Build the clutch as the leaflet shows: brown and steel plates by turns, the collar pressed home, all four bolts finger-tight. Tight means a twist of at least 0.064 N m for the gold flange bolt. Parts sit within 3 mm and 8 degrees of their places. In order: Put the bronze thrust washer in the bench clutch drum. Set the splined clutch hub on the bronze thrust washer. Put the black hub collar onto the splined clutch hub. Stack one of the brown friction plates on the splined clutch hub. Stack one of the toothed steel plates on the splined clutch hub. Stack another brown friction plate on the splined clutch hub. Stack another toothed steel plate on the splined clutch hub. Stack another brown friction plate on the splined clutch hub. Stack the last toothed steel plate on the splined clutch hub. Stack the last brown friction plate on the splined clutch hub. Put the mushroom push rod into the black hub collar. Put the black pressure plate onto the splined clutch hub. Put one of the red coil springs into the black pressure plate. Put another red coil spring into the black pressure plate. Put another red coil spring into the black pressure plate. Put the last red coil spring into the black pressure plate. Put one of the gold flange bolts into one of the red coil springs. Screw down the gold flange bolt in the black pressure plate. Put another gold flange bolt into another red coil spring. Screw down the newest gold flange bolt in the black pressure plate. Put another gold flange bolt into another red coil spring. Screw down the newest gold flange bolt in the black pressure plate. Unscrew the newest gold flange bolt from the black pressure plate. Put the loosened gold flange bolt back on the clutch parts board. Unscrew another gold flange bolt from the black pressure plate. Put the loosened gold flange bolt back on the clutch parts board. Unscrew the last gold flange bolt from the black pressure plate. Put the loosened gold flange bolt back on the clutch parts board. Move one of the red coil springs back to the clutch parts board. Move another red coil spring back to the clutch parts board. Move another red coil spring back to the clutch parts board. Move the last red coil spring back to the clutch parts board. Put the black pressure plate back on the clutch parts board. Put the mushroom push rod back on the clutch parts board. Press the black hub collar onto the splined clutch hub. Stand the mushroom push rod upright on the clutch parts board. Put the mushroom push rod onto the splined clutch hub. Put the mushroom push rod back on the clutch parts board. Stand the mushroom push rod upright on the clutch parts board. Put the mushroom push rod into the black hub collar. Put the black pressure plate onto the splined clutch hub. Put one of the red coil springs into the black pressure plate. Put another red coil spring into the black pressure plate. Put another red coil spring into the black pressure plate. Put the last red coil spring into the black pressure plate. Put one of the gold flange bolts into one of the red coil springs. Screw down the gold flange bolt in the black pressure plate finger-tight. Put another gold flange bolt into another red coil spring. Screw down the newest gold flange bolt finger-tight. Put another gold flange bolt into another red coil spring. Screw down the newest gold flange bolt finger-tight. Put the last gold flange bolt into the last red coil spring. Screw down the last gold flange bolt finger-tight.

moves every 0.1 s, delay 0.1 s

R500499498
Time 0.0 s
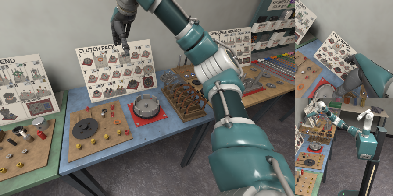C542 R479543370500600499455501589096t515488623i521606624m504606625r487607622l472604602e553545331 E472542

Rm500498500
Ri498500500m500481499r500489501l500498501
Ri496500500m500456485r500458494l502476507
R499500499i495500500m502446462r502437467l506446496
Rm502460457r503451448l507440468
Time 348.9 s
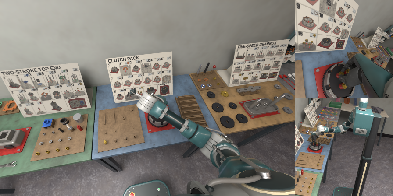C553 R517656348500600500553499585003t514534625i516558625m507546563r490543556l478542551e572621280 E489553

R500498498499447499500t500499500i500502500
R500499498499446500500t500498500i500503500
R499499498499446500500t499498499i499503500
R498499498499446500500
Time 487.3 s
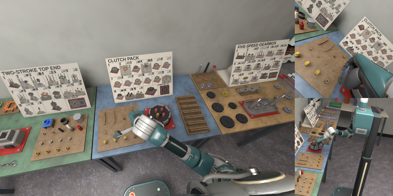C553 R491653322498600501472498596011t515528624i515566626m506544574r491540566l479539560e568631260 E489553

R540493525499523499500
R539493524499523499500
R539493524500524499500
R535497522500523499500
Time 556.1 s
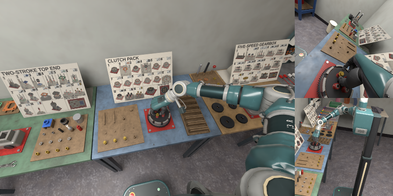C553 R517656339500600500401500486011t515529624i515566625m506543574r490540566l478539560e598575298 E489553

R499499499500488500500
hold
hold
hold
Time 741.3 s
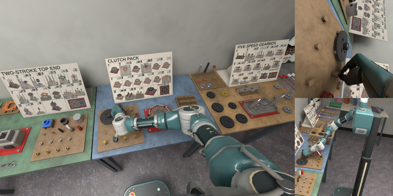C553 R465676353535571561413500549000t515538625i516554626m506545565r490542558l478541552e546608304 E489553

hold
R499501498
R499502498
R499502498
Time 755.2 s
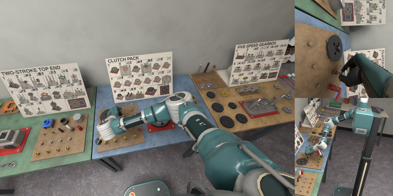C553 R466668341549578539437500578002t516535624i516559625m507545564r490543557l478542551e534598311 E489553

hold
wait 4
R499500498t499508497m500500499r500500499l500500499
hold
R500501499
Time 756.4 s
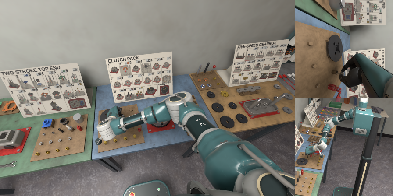C553 R466668341549578539437500578002t514535624i516559625m507545563r490543556l478542551e534598311 E489553

R500500499
R500499499
Rt503508498
hold
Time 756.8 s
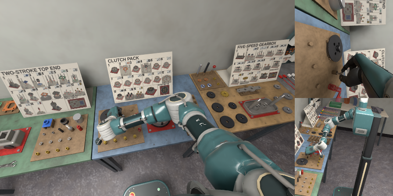C553 R465668341549578539437500578002t514535624i516559625m507545563r490543556l478542551e534598311 E489553

hold
hold
R500499499
R500498499
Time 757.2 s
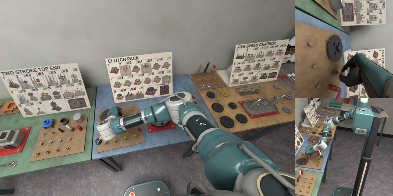C553 R465668341549578539437500578002t515535624i516559625m507545563r490543556l478542551e534598311 E489553

hold
R499498499
hold
hold
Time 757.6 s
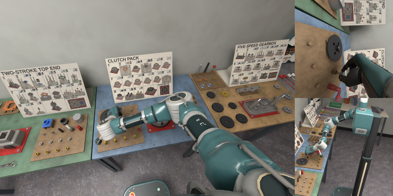C553 R466668341549578539437500578002t516535624i516559625m507545563r490543556l478542551e534598311 E489553

hold
R498499498
hold
hold
hold
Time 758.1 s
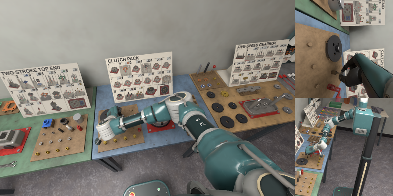C553 R465667341549578539437500578002t516535624i516559625m507545563r490543556l478542551e534598311 E489553

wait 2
R500500499
hold
R500501499
hold
R499501499
R499501499
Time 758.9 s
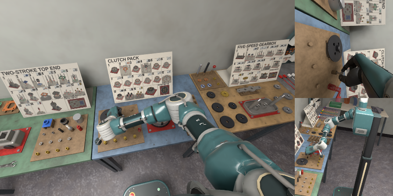C553 R465668341549578539437500578002t516535624i516559625m507545563r490543556l478542551e534598311 E489553

R499501499
R500501499
R500502499
R500500499
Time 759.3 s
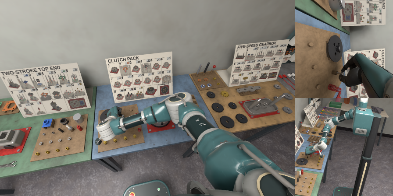C553 R465668341549578539437500578002t515535624i516559625m507545563r490543556l478542551e534598311 E489553

hold
hold
hold
hold
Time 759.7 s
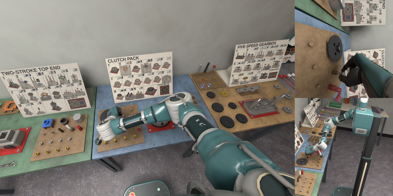C553 R465668341549578539437500578002t515535624i516559625m507545563r490543556l478542551e534598311 E489553

hold
R500499499
R500498499
hold
R499498500
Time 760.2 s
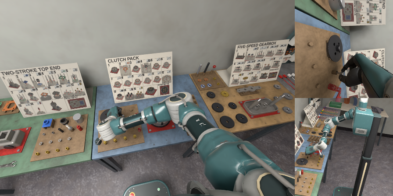C553 R465668341549578539437500578002t516535624i516559625m507545563r490543556l478542551e534598311 E489553

Rt501509497i501492498
hold
hold
hold
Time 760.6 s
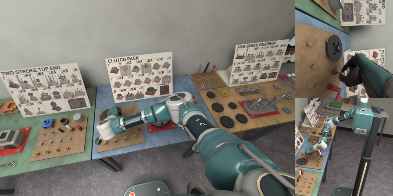C553 R465668341549578539437500578001t516536624i516559626m507545563r490543556l478542551e534598311 E489553

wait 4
R500500499
R500501499
hold
R499501498
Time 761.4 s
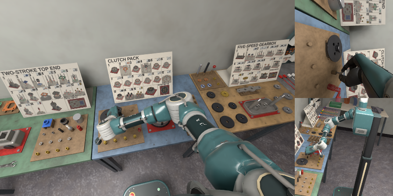C553 R465668341549578539437500578001t516536624i516559626m507545563r490543556l478542551e534598311 E489553

R499501498
R500502499
hold
R500502499
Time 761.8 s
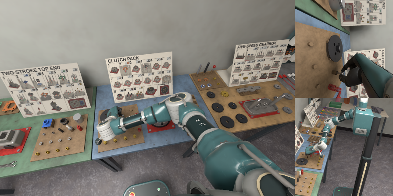C553 R465669341549578539437500578001t516536624i516559626m507545563r490543556l478542551e534599311 E489553

R499503499
R499503499
R499503499
R500503499
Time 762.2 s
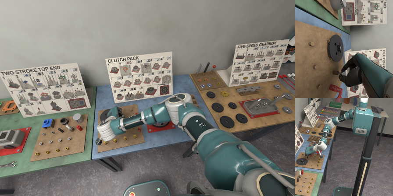C553 R465670341549578539437500578001t516536624i516559626m507545563r490543556l478542551e534599310 E489553

R500503498
R500503499
R499503499
R499503499
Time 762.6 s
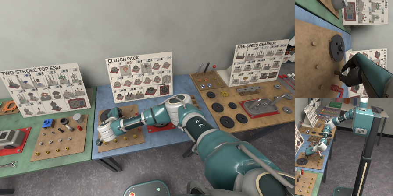C553 R465671341549578539437500578001t516536624i516559626m507545563r490543556l478542551e533600310 E489553

R499502499
hold
R500500499
hold
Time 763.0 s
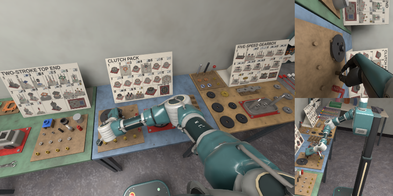C553 R465672341549578539437500578001t516536624i516559626m507545563r490543556l478542551e533600310 E489553

hold
Rt500507498i502490497
hold
R499500499
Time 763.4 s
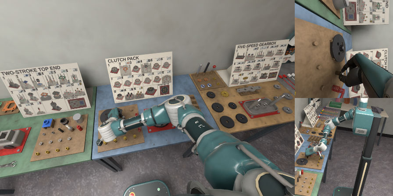C553 R465672341549578539437500578002t516535624i516559626m507545563r490543556l478542551e533600310 E489553

hold
hold
R500500499
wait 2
Rt500504499i500496499
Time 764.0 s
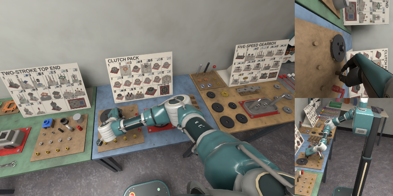C553 R465672341549578539437500578002t516535624i516559626m507545563r490543556l478542551e533600310 E489553

Rt500499500i500499500
Ri500501500
Rt500499500i500501500
Rt500498500i500502500
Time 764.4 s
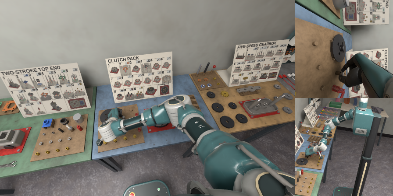C553 R465672341549578539437500578004t516534624i516560626m507545563r490543556l478542551e533600310 E489553

Rt500497500i500503500
Rt500494500i499506500m500499504r500500503l501499503
Ri499505499r500499504l500499503
Rm500499508r500498507l501498506
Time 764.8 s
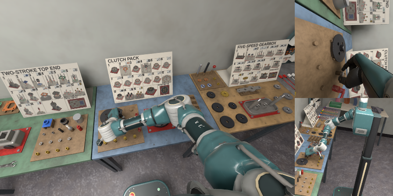C553 R465672341549578539437500578011t515528624i515565626m507544566r490542558l478541553e533600310 E489553

Rm499500505l500499503
Rm499501504r500500503
R499499499m500500502r500500502l500500502
R499497498m500500502r500500502
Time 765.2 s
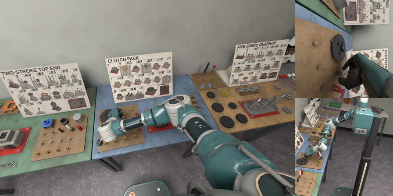C553 R465672341549578539437500578013t515527624i515567625m506544571r490541564l478540556e533600310 E489553

R498493498m500500502r500500502
R497488497m500500502r500500502l501500502
R496484497m500500502
R498481498496496501500
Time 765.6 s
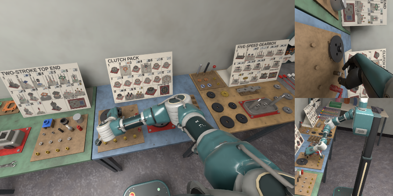C553 R464668341549578539437500578013t515527624i515567625m506543573r490541566l479539559e533599311 E489553

R501479499490489505500e526480514
R504481501486483508500
R504487502484481509500
R504493502483481509500
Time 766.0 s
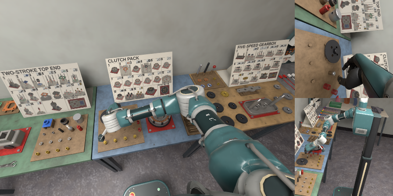C553 R465661341533589533422506562013t515527624i515567625m506543574r490541566l479539559e547591316 E489553

R503495501483480509500
R503496502483480509500
R503499502482480510500
R503502502483482509500
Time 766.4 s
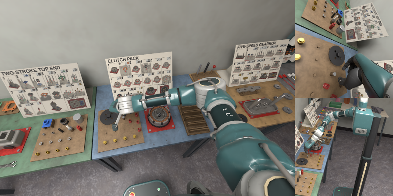C553 R465660341515597519408507539013t515527624i515567625m506543574r490541566l479539559e557585317 E489553

R502506503485484508500
R501508503488487507500e500498501
R500505502493493505500
R500502499497497503500
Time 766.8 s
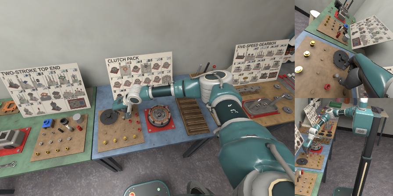C553 R466662342502600501402501517013t515527624i515567625m506543574r490541566l479539559e560579318 E489553

hold
hold
R500512499
R501524499
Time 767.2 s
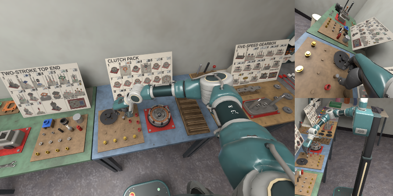C553 R466664342500600500401500516013t515527624i515567625m506543574r490541566l479539559e560581318 E489553

R500524498
R499516499
R499507499
hold
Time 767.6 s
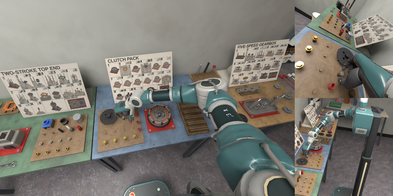C553 R466672342500600500401500516013t515527624i515567625m506543574r490541566l479539559e559586316 E489553

hold
R500500499t500505500i500496500
hold
Rt499505500i500496500
Rt499504500i500496500
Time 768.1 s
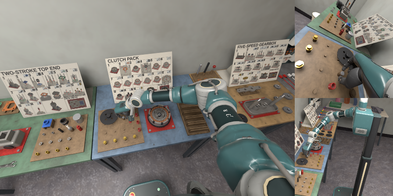C553 R466672342500600500401500516007t515531624i515564625m506543574r490541566l479539559e559586316 E489553

Rt500504500i501496500
Rt500504500i500496500
Rt500501500i500499500
Rt501505498i501495498m500500499r500500499l500500499
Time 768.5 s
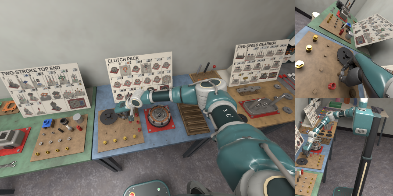C553 R466672342500600500401500516003t515534625i515561626m506544574r490541566l479539559e559586316 E489553

Rt501506498i501494498m500500497r500500497l500500497
Rt501507498i501493498
R499494498m500500497r500500497l500500497
R499484498m500500497r500500497
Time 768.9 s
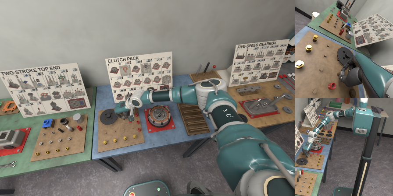C553 R466671342500600500401500516002t515535624i516560625m506544571r490541563l479540556e559585316 E489553

R508475499500499499500m500500497r500500497l501501498e512483504
R522471499500496499500e525479501
R536474500500494500500m500500497r500501497l500501498e534483496
R545482500500492500500e539489490
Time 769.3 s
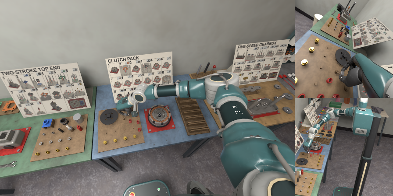C553 R475660342500600500401500511002t515535624i516560625m507544568r490541560l479541554e569578316 E489553

R549487500500492500500e539493486
R549489500499491500500
R549490500499491499500
R549490501500491499500
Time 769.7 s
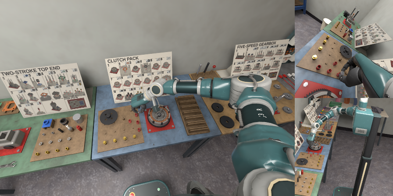C553 R494656342500600500400500500002t515535624i516560625m507544566r490541558l478541553e582575311 E489553

R549493501500491500500
R548498501499492500500e525496482
R541506500499493499500
R529516500500495499500
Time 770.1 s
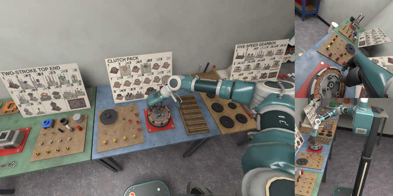C553 R515654343500600500401500488002t515535624i516560625m507544566r490541558l478541553e594574302 E489553

R516517499500497499500
R505508500
R500501500
hold
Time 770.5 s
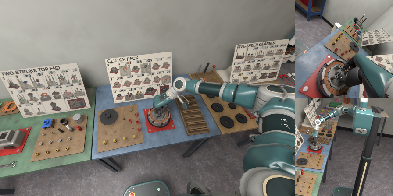C553 R521659343500600500401500484002t515535624i516560625m507544566r490541558l478541553e597576300 E489553

hold
R500501499
R500503500
R500503500
hold
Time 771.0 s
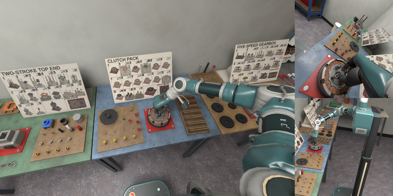C553 R521660344501600500401501484002t515535624i516560625m507544566r490541558l478541553e596576300 E489553

hold
hold
R499499499
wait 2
R499500499
hold
R499501499
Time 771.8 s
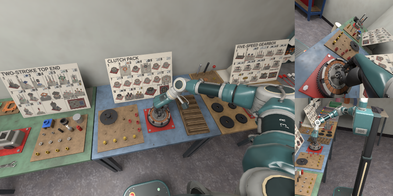C553 R521660344501600500401501484002t515535624i516560625m507544566r490541558l478541553e596576300 E489553

hold
hold
R499501499
hold
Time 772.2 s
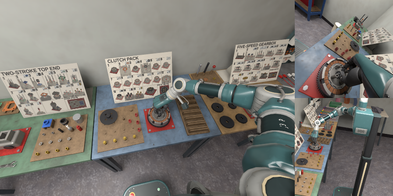C553 R521661344501600500401501484002t515535624i516560625m507544566r490541558l478541553e596577300 E489553

R499501498
R499502498
R500503499
R500503499
